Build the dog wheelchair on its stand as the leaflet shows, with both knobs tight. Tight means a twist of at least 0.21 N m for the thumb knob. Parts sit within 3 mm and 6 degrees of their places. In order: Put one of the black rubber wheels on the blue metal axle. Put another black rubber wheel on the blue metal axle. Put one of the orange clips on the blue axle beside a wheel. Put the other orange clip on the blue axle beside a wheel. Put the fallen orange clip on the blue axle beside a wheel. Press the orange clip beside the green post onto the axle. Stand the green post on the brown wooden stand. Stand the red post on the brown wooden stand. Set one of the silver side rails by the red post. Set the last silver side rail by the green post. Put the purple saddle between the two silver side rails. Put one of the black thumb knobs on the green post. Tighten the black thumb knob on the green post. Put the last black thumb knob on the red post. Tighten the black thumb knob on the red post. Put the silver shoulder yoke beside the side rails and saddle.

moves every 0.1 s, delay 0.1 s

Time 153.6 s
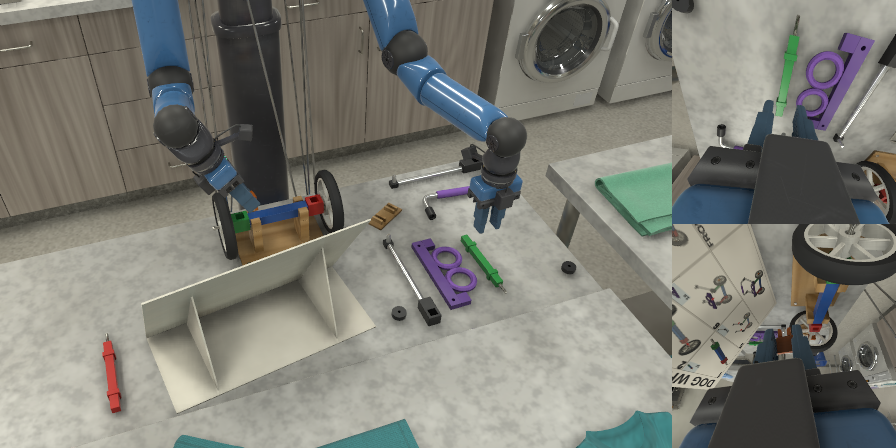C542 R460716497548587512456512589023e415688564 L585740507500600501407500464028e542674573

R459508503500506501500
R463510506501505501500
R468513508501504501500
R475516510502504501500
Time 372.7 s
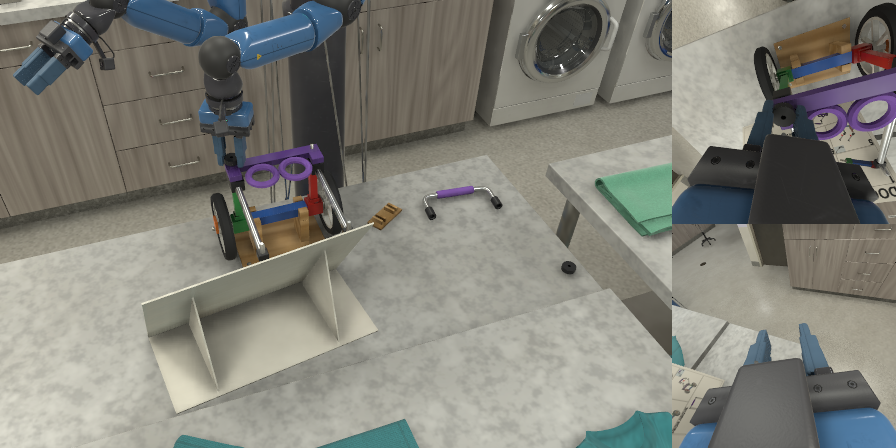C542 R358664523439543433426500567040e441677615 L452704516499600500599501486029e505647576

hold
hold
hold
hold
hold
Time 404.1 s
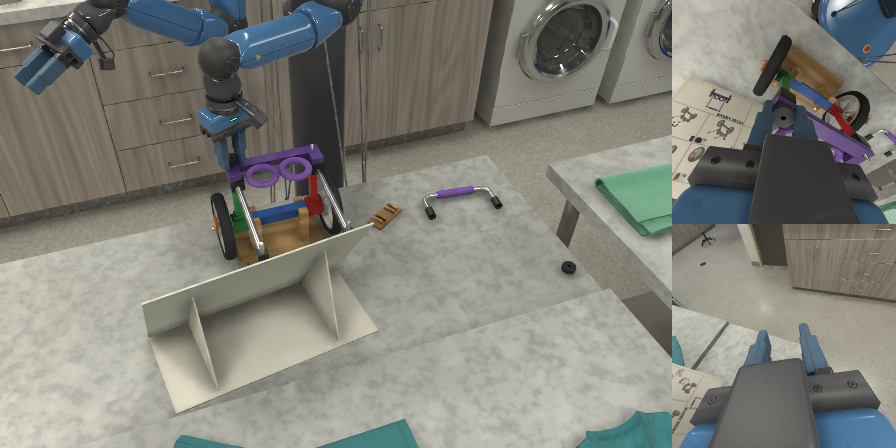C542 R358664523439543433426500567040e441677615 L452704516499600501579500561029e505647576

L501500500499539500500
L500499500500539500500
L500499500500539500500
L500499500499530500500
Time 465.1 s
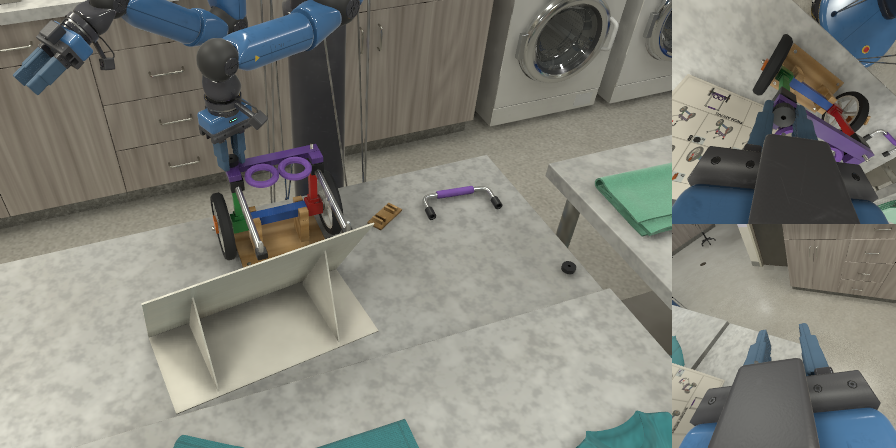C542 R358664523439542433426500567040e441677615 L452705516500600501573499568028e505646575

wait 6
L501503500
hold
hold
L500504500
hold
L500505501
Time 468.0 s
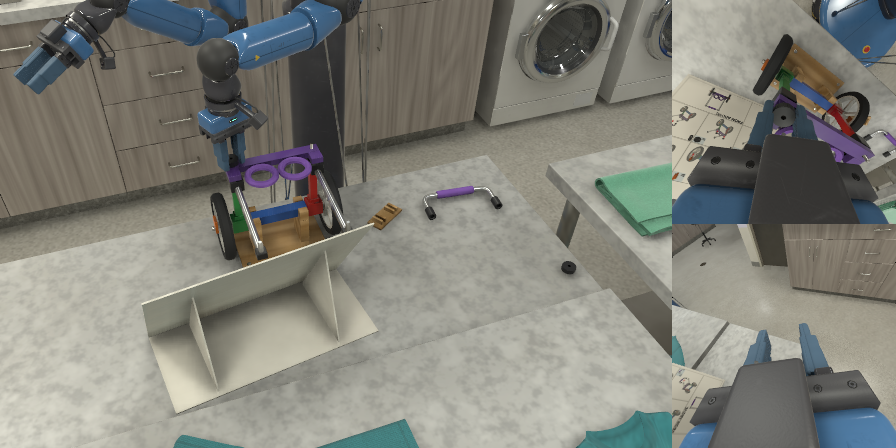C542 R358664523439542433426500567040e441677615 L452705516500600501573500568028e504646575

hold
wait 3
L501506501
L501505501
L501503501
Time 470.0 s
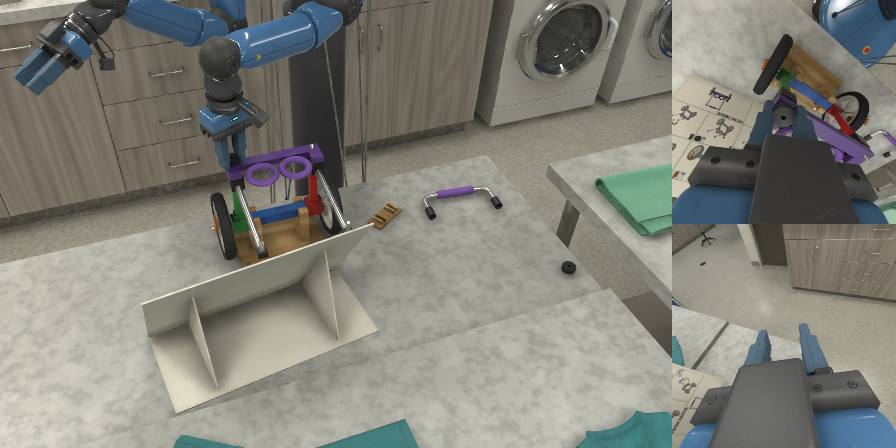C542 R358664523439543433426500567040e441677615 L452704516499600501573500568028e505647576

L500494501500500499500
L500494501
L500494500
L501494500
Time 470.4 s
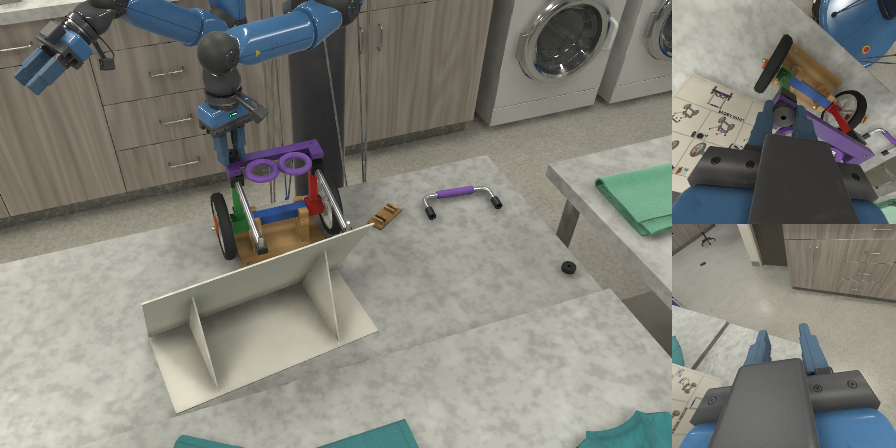C542 R358664523439543433426500567040e441677615 L452701516499600501573500568028e505647576

L501495501
L501496501500500499500
L500496501
L500496501
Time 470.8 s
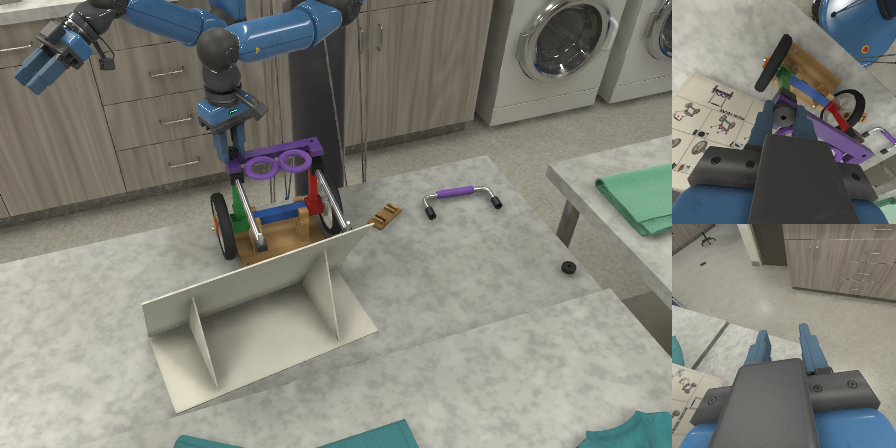C542 R358664523439543433426500567040e441677615 L452700516499600501573500568028e505647576

L500497500
hold
hold
L501498501
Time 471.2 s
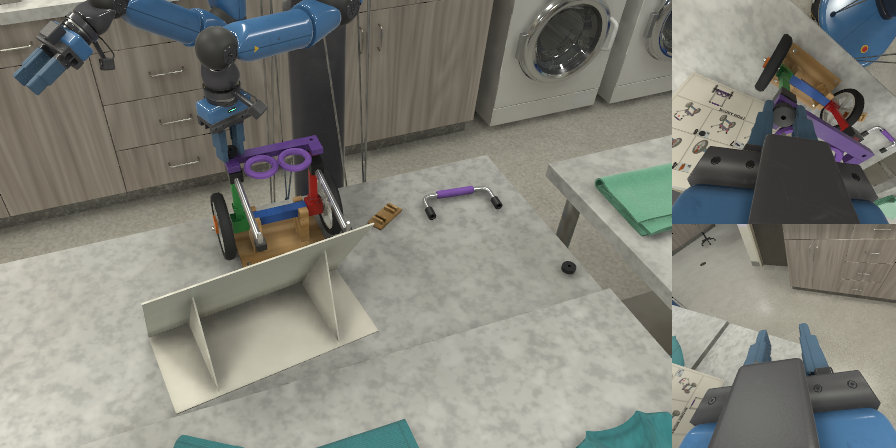C542 R358664523439543433426500567040e441677615 L452699516500600501573499568028e505646575

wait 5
L501499501
hold
hold
hold
L500500501
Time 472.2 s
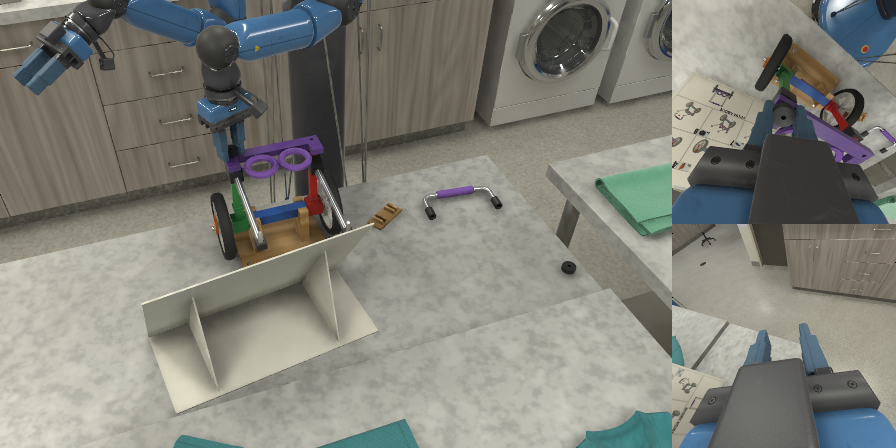C542 R358664523439543433426500567040e441677615 L452699516499600501573500568028e505646576

L500501501
L500501501
L500501501
L501502501
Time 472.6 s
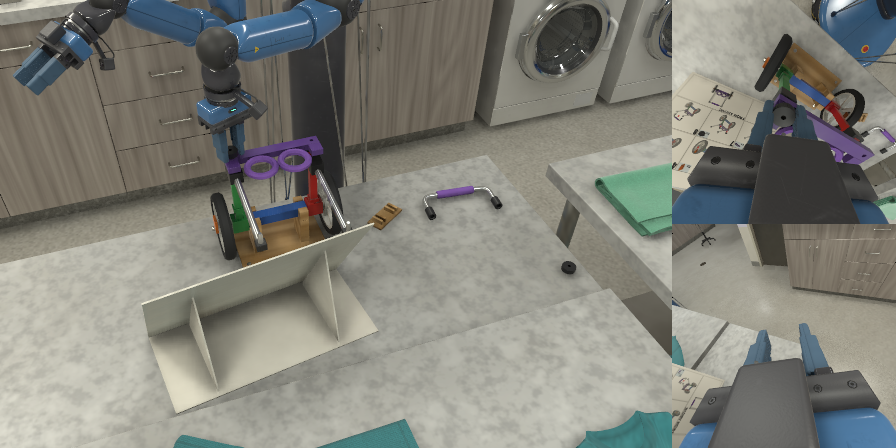C542 R358664523439543433426500567040e441677615 L452700516500600501573500568028e505646576

L501502501
L501503501
L500503501
L500503501
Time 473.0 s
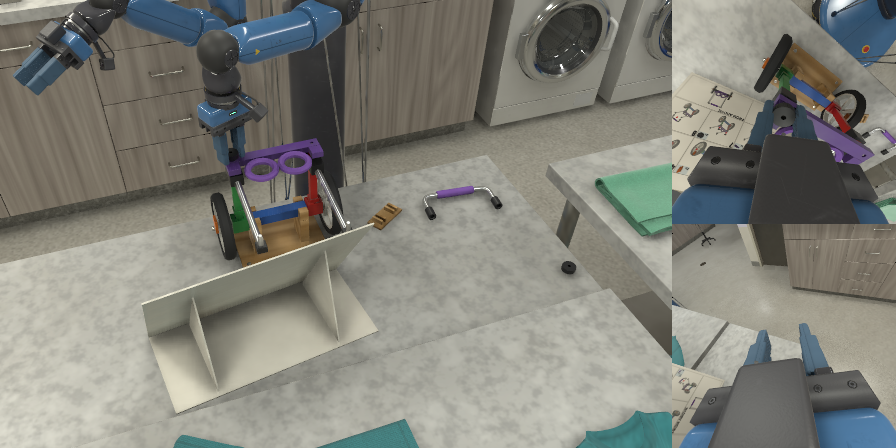C542 R358664523439543433426500567040e441677615 L452701516500600501573500568028e505647576

L501503501
L501503501
L500503501
L500503501
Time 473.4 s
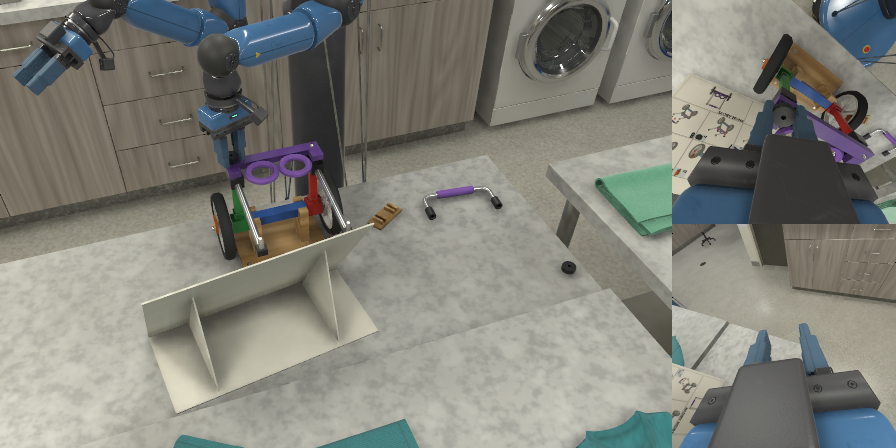C542 R358664523439543433426500567040e441677615 L452703516500600500573500568028e505647576

L501502500
L501501501
L501501501
L501501501
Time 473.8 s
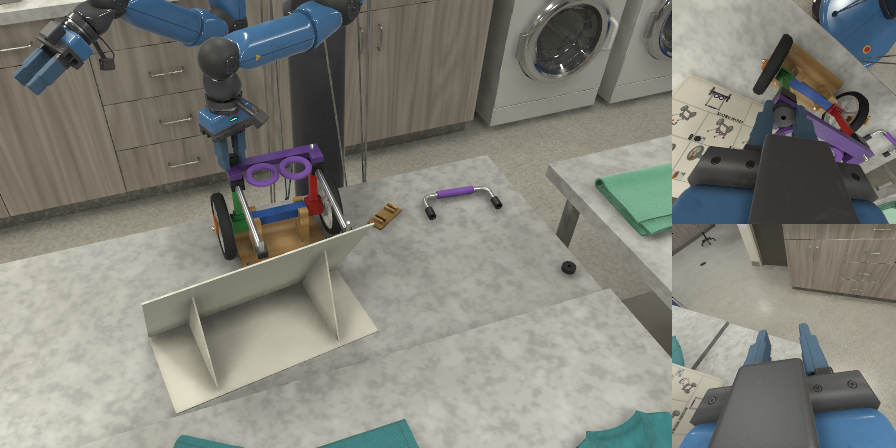C542 R358664523439543433426500567040e441677615 L452704516500600501573500568028e505647576

L500501501
hold
L500502501
hold
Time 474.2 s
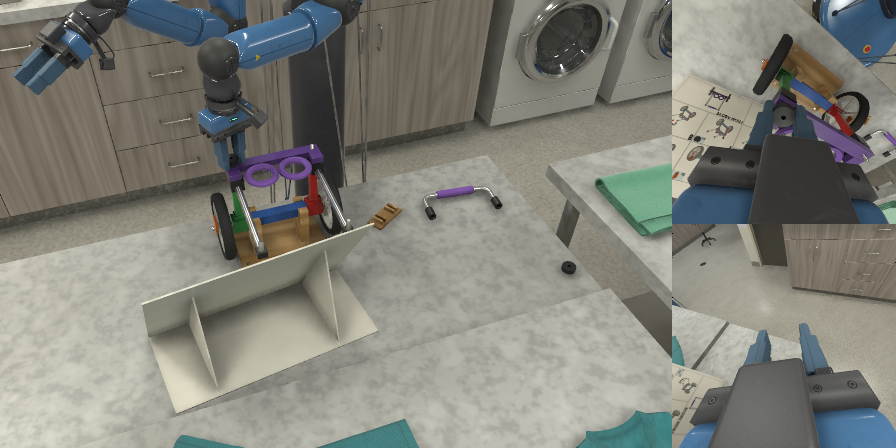C542 R358664523439542433426500567040e441677615 L452705516500600500573500568028e505647576

hold
L501503501
hold
L500504501
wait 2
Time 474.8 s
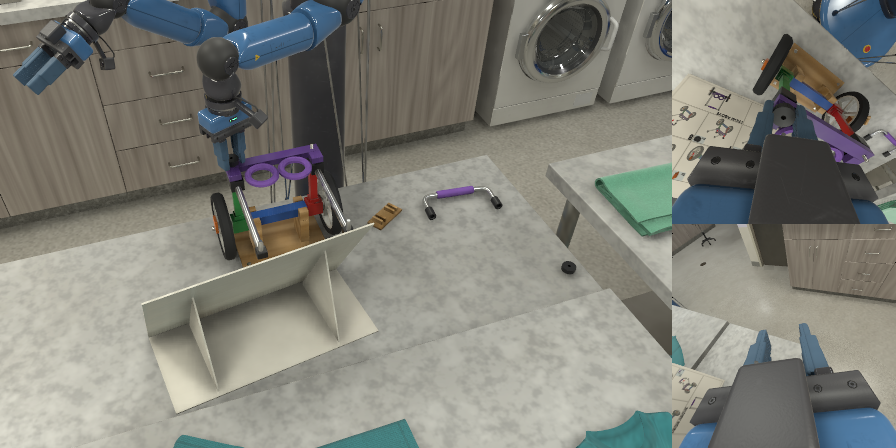C542 R358664523439542433426500567040e441677615 L452705516500600500573500568028e505646576

hold
hold
L500503501
L500503501500500500516
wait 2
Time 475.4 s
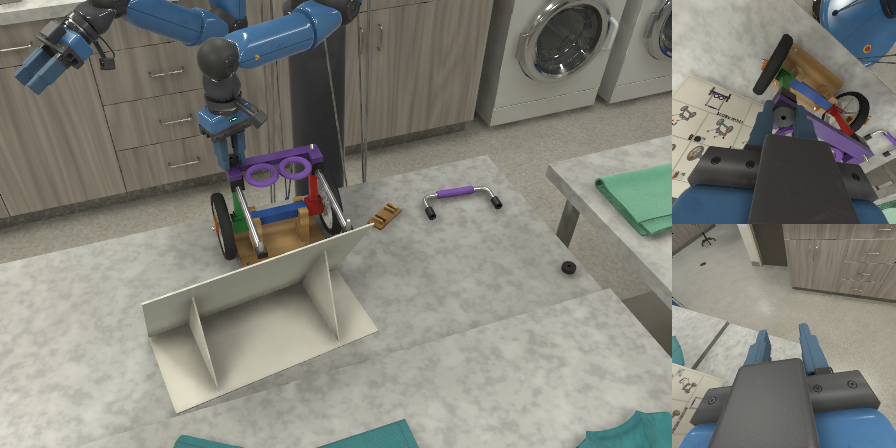C542 R358664523439542433426500567040e441677615 L452705516500600500573500568028e505647576

hold
L500500500
hold
hold
L500498500
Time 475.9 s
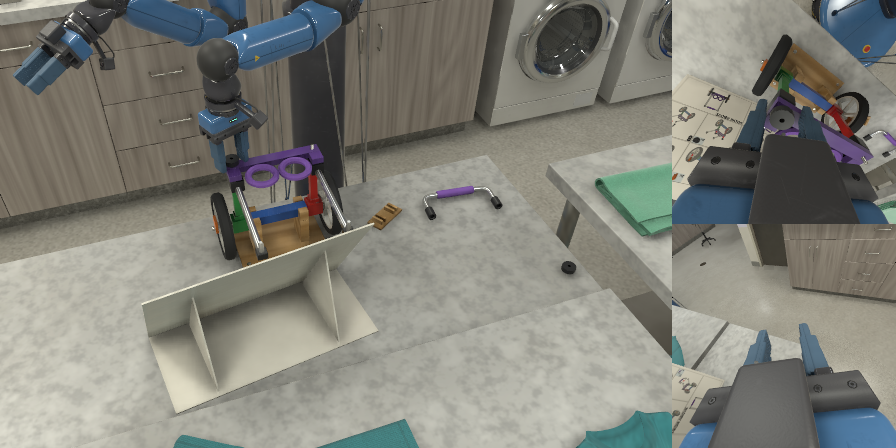C542 R358664523439542433426500567040e441677615 L452705516500600501573500568044e505647576

L501494499
L501490499
L500487500500500500505
L500483500
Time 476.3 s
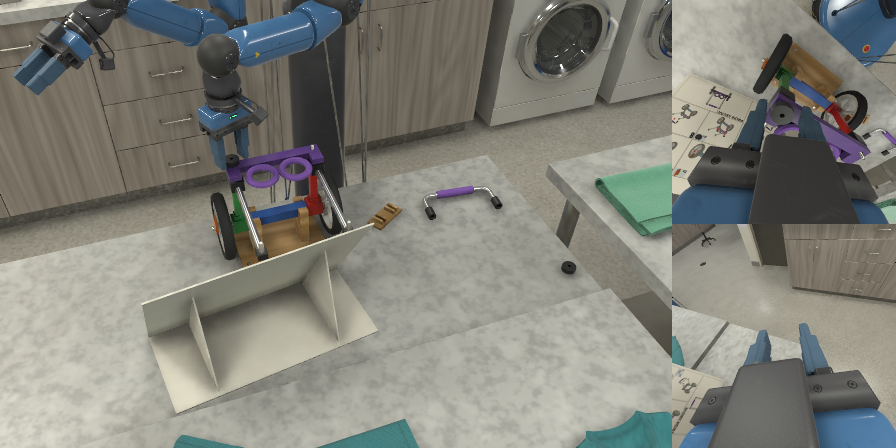C542 R358664523439543433426500567040e441677615 L452702516500600500573500568044e505647576

L500480500500500500504
L500480500
L500481500
L500485500501500500500
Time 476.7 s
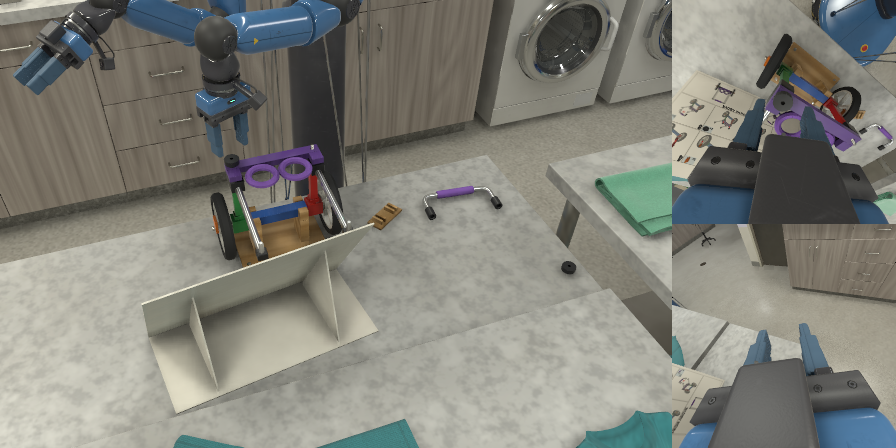C542 R358664523439543433426500567040e441677615 L452694516500600500573500568048e505646576

L500489500
L500494500
hold
hold
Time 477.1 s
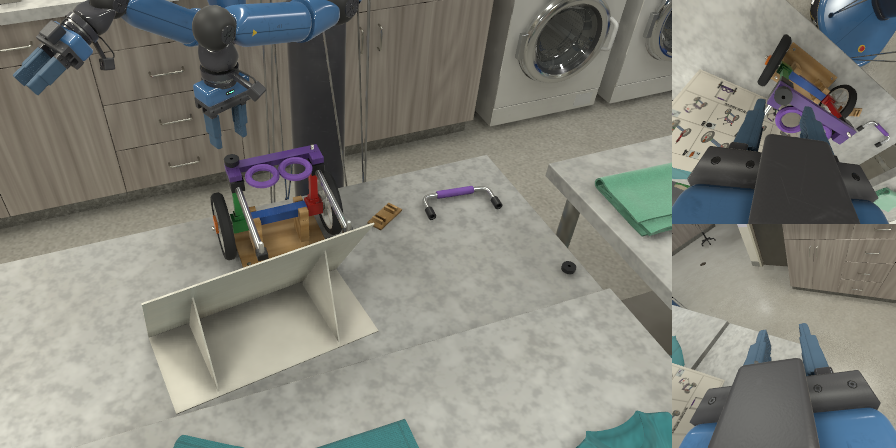C542 R358664523439543433426500567040e441677615 L452690516500600501573500568048e504645575

hold
B499504500
B496513500
B491526500
B488534500
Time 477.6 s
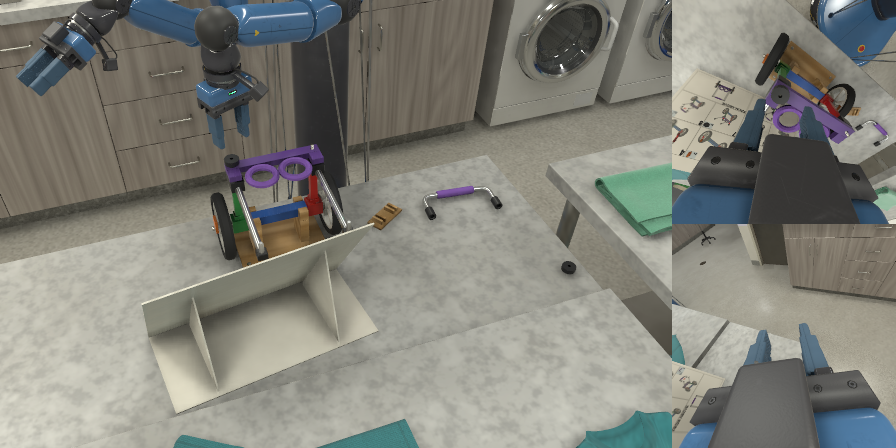C542 R360665524439543433426500567040e443677616 L454690517500600501573499568048e506645576

B488537500
B490532500
B493521500
hold
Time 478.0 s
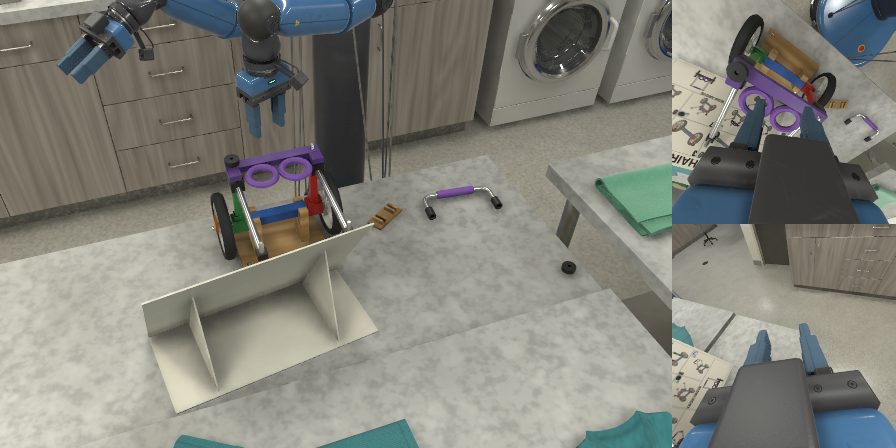C542 R378662532439542433426500567040e457677622 L472689525499600501573500568048e521645582

hold
hold
hold
hold
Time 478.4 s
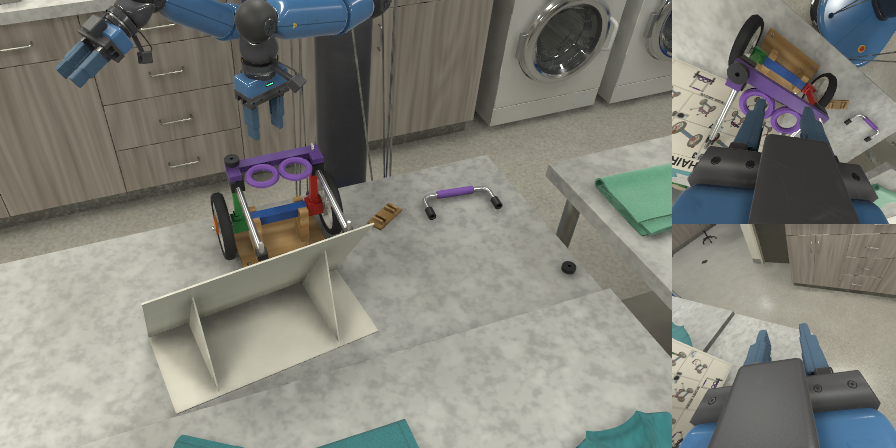C542 R374665531439543433426500567040e459677623 L469690523500600501574499568048e522645583

hold
hold
hold
hold
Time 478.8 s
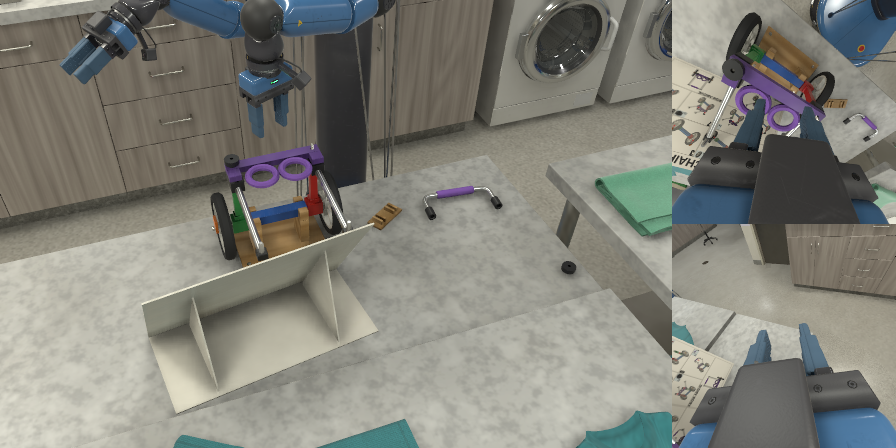C542 R378663532439542433426500567040e459677623 L472689525499600501573500568048e522645583

hold
L500500498500498500500 B500500500
L506499497500496500500
L511499496500493500500
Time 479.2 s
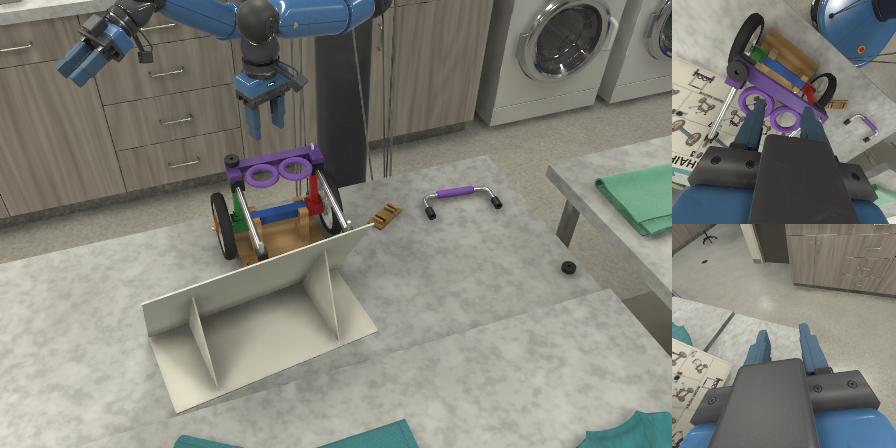C542 R375665531439543433426500567040e459677623 L470690523500600501572499569048e523645583

L513499494500491500500
L515501490500488500500
L516502487500485500500
L517501485500483500500
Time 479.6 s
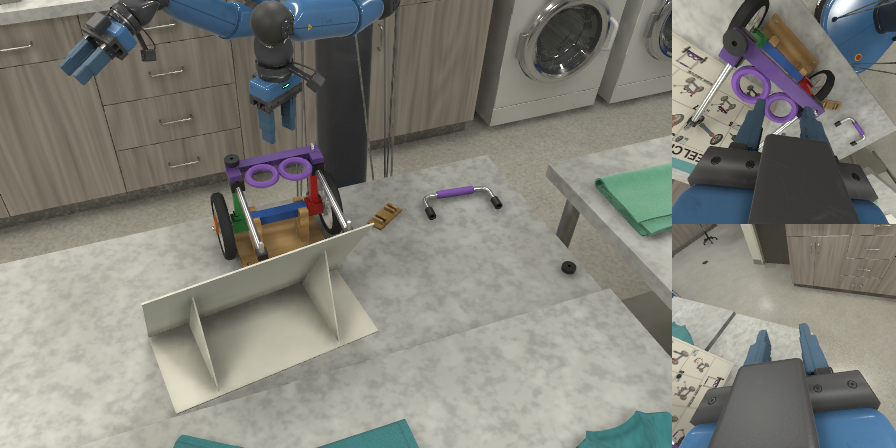C542 R377664531439542433426500567040e459677623 L477690520500600501560499580048e525645581

L519500485500482500500
L519500486500482500500
L520500486500483500500
L520500486500483500500
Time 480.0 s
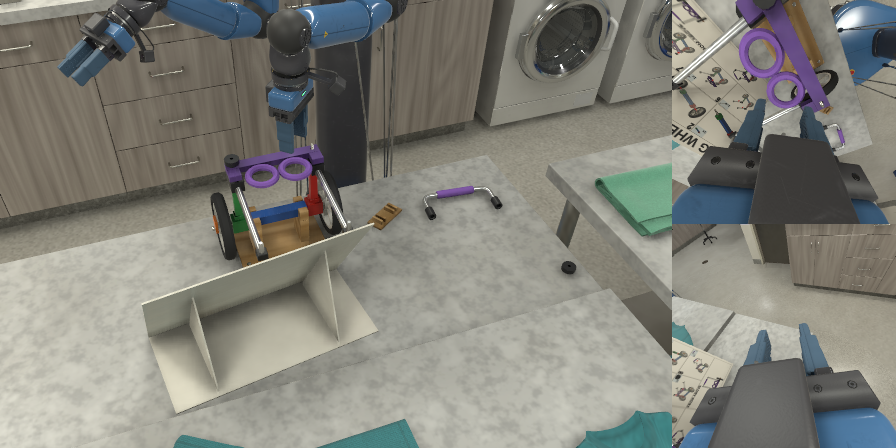C542 R376664531439543433426500567040e459677623 L485690513499600501536499593048e529645578

L519500487500483499500
L519500487500483499500
L520500487500482500500
L521500487500482500500
